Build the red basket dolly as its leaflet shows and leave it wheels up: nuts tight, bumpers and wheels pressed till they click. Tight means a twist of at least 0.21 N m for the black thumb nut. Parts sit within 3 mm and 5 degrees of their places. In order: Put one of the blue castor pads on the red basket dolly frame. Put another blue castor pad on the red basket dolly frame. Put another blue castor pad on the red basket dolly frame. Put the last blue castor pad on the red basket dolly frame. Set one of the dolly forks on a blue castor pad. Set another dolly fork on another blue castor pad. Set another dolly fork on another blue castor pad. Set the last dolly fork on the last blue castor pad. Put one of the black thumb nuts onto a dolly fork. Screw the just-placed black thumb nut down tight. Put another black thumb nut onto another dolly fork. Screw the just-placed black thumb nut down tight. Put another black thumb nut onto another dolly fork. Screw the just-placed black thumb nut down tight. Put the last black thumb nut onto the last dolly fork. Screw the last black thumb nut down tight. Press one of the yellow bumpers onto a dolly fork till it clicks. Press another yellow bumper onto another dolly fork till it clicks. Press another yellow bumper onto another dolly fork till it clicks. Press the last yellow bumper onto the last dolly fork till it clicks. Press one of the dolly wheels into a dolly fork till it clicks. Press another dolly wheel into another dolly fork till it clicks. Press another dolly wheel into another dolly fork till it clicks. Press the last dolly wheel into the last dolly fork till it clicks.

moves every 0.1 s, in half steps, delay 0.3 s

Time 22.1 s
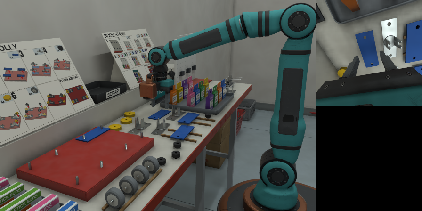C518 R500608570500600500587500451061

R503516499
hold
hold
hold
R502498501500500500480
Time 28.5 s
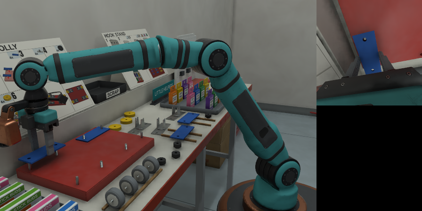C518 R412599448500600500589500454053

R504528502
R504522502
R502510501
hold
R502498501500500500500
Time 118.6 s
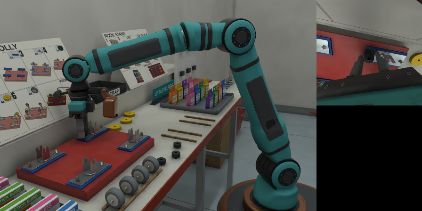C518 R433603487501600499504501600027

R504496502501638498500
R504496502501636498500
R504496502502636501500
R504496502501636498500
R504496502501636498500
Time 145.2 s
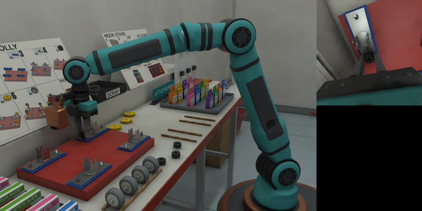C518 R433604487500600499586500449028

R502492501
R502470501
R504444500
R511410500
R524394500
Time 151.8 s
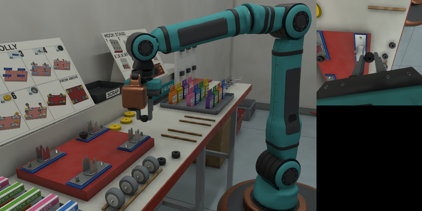C518 R481585475501600500599499484027

R372514468499476502500
R372514468499476502500
R372514468501478503500
R372514468501478503500
R372514468500478500500
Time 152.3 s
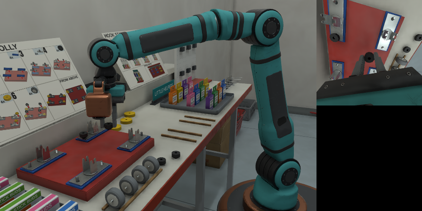C518 R453589467501600500600499502027

R376516469500476500500
R384522471499478502500
R414532477499480502500
R447536486499486502500
R478526495499490502500
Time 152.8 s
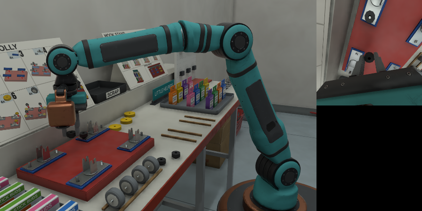C518 R425593461501600500598499519027

hold
hold
hold
R502498501
R502502501
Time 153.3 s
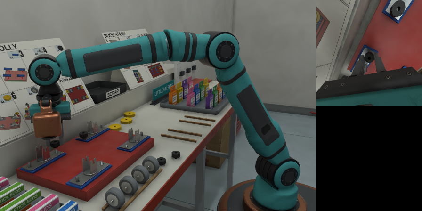C518 R418598459500600500597500526027

R502508501
R502514501
R502516501
R502514501
R504508502
hold
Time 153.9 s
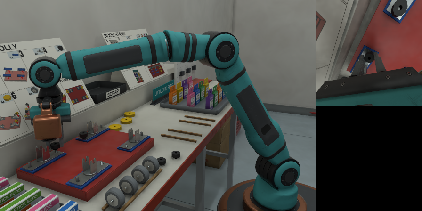C518 R418601459500600500597500526027

hold
R502500501500546500500
R502500501500592500500
R502502501500628500500
R502502501500628500500
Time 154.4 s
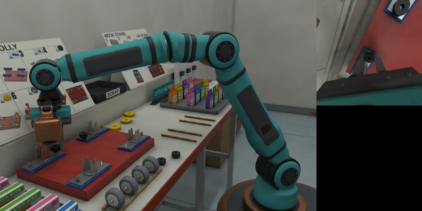C518 R418602459500600500598500521027

R502500501500592500500
R502500501500542500515
R502500501500470500508
R502500501500414500500
R504496502500378500500
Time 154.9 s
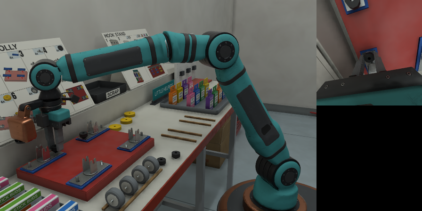C518 R418602459500600500585500448036

R504496502500366500500
R502496501500364500500
R502496501500364500500
R502496501500364500500
R502496501500364500500
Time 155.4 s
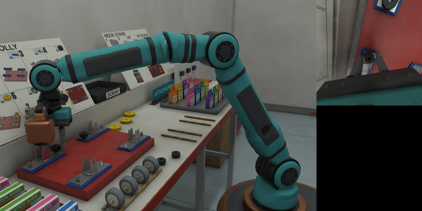C518 R418602459500600500597500526035

R502496501500364500500
R502496501500370500500
R502496501500406500500
R502496501502456501482
R503498499502528501500
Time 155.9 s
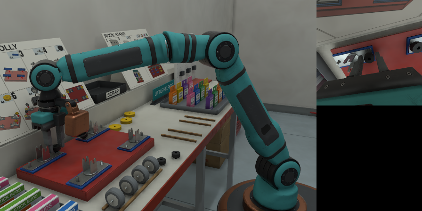C518 R418602459500600500520500598035

R504498502501586498500
R504498502500624500500
R504498502500636500500
R504498502500638500500
R504498502500636500500
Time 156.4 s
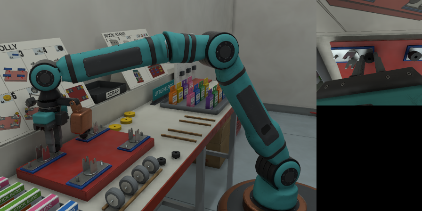C518 R418602459500600500546500589026

R502498501500636500500
R503498499500636500500
R503498499500636500500
R503498499500630500500
R502498501499592502500
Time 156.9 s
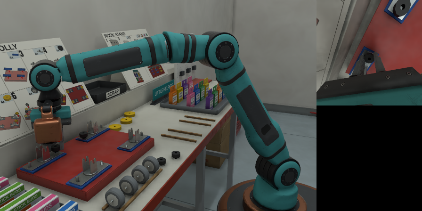C518 R418602459500600500600500506026

R500498500499542502514
R500498500500470500510
R500498500500414500500
R504496502500376500500
R504494502500364500500
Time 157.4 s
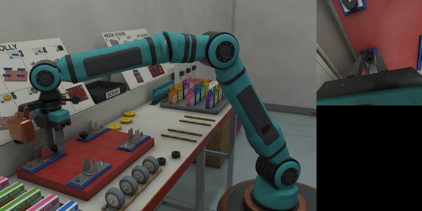C518 R418602459500600500588500452037

R504494502500362500500
R502496501500364500500
R502498501500364500500
R502496501500364500500
R502496501501364498500
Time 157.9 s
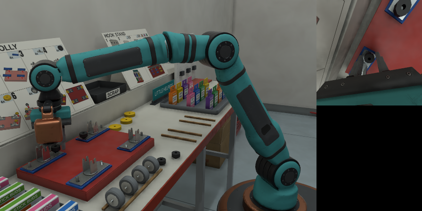C518 R418602459500600500583500555036

R502496501501370498500
R502498501500408500500
R503498499500458500481
R504496500500528500500
R504496502500586500500
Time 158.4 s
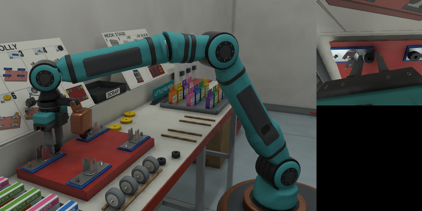C518 R418602459500600500512500599036

R504496502500622500500
R504496502500636500500
R504496502500638500500
R502496501500638500500
R502496501500638500500
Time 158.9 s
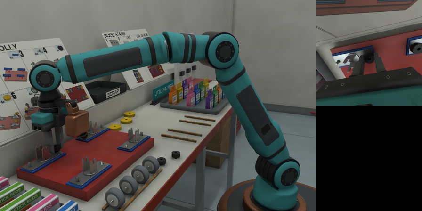C518 R418602459500600500570500571028

R502496501500636500500
R502496501500636500500
R502496501500628500500
R502496501500592500500
hold
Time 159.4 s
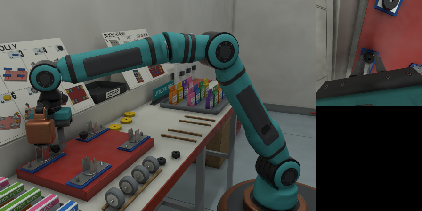C518 R418602459500600500597500476028

hold
hold
hold
R500496500500454500515
R500496500500410500508
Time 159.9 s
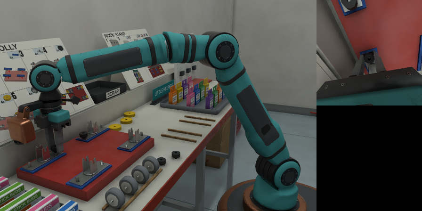C518 R418602459500600500586500448028

R502496501500374500500
R504496502500366500500
R504496502500364500500
R502496501500364500500
R502498501500364500500
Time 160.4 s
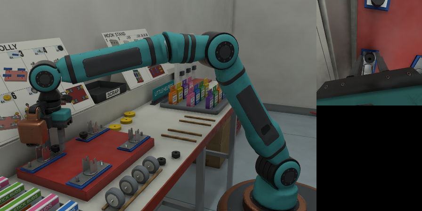C518 R418602459500600500600500508036

R502496501500364500500
R502496501501364498500
R502496501501370498500
R503498499500406500500
R503496499500456500481
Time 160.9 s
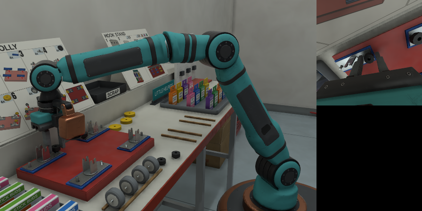C518 R418602459500600500545500589036

R502496501500528500500
R502496501500586500500
R502498501500624500500
R502498501500636500500
R502498501500638500500
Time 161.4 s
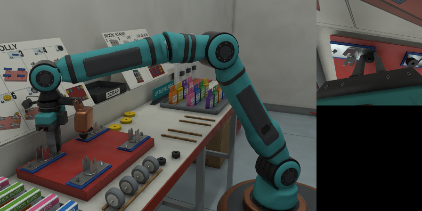C518 R418602459500600500525500597026

R502498501500638500500
R502498501500636500500
R502498501500636500500
R502498501500636500500
R502498501500630500500
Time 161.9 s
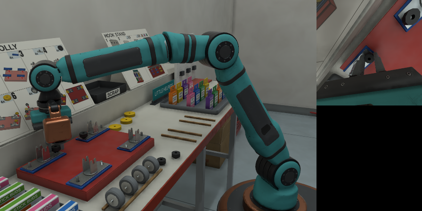C518 R418602459500600500596500528026

R502498501500592500500
R502498501500542500515
R502496501500470500510
R502496501500412500500
R502496501500376500500
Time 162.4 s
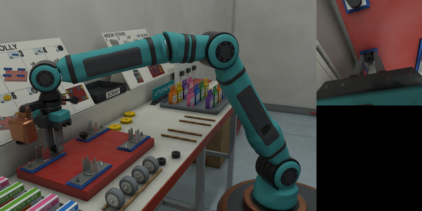C518 R418602459500600500587500450032

R502496501500364500500
R502496501500364500500
R502496501500364500505
R504496502500364500500
R504496502500364500500
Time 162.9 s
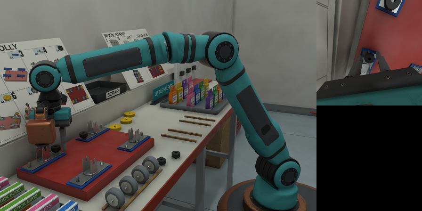C518 R418602459500600500592500539036

R502496501500364500500
R502496501500370500500
R502498501500408500500
R502498501500458500481
R503496499500528500500
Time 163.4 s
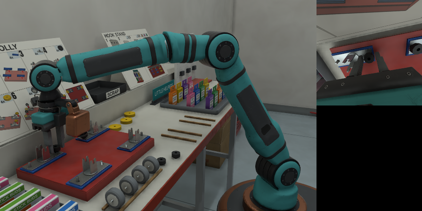C518 R418602459500600500525500597036

R503496499502586501500
R504496502500622500500
R504496502500636500500
R502496501500636500500
R502496501500636500500
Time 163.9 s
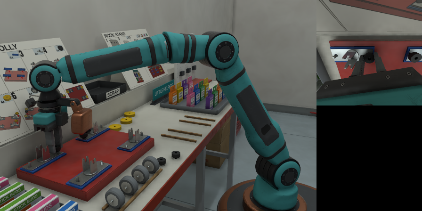C518 R418603459500600500544500590027

R502496501500636500500
R502496501500638500500
R502496501500638500500
R502496501500630500500
R502496501500592500500
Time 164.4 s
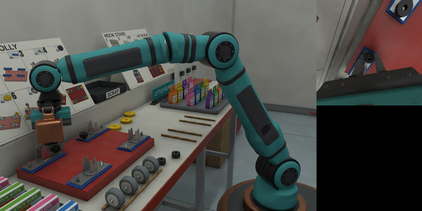C518 R418603459500600500600500509027

R502496501500540500514
R502496501500468500508
R502496501500412500500
R502496501500378500500
R502496501500366500500
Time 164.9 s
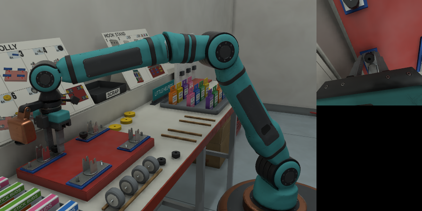C518 R418603459500600500589500455040

R502496501500364500500
R502498501500362500500
R502496501500364500500
R502498501500364500500
R502496501500364500500
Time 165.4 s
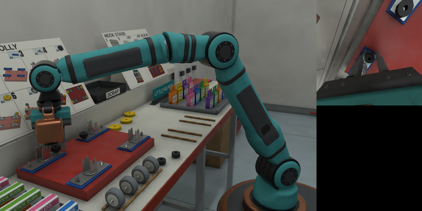C518 R418603459500600500587500549035

R502496501501370498500
R503496499501406498500
R503498499500458500481
R504498500500528500500
R504496502500586500500
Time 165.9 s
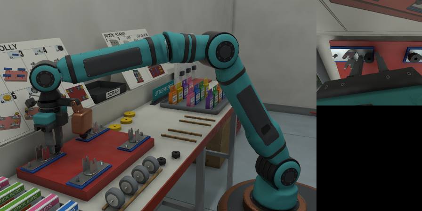C518 R418603459500600500506500600035

R504496502500622500500
R504496502500636500500
R504496502500638500500
R504496502500638500500
R503496499500636500500
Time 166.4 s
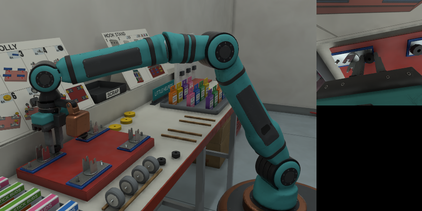C518 R418603459500600500560500580027

R503496499500636500500
R503496499500636500500
R502496501500630500500
R502496501500592500500
hold
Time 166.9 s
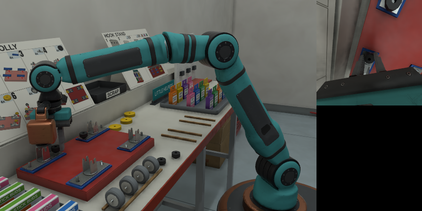C518 R418603459500600500598500479027

hold
hold
hold
R500496500500456500515
R500496500500410500509
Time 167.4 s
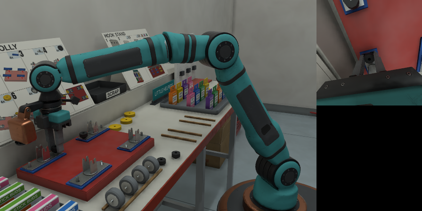C518 R418603459500600500587500451027

R500496500500374500500
R502496501500364500500
R504496502500364500500
R504496502500364500500
R502496501500364500500
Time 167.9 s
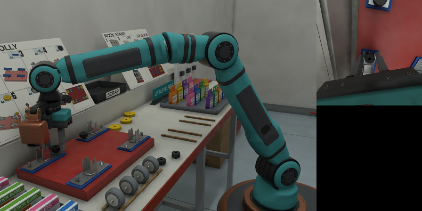C518 R418603459500600500598500521036

R502496501500364500500
R502498501500364500500
R503498499500370500500
R503496499500406500500
R503496499500456500481
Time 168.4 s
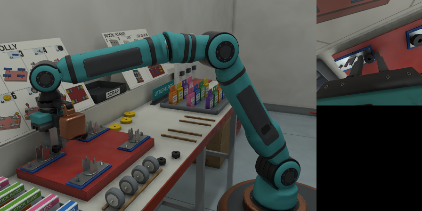C518 R418603459500600500533500595036

R502496501500530500500
R504496502500586500500
R504498502500624500500
R502498501500634500500
R502498501500638500500
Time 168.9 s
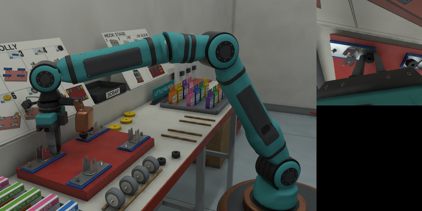C518 R418603459500600500523500597027

R502498501500636500500
R502498501500636500500
R502498501500636500500
R502498501500636500500
R502498501500630500500
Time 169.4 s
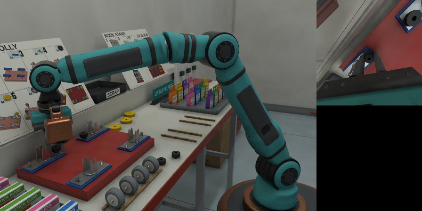C518 R418603459500600500598500521027

R502498501500592500500
R502496501500542500515
R502496501500470500509
R502496501500412500500
R502496501500376500500
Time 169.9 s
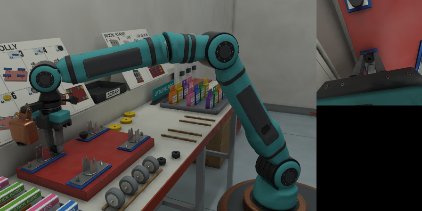C518 R418603459500600500588500453031

R502496501500364500500
R502496501500364500500
R502498501500364500500
R504496502500364500500
R502496501500364500500
